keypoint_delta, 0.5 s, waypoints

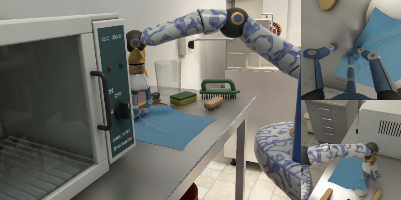R -66 351 981, -4 100 2, 80 4 -60, 31, tips 0 -45 146, 12 7 147, -11 7 147. Camera 374, -2 30 96, 100 7 0

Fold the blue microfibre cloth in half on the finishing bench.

R501494500489500507507501492t500500500i509505499m491505500
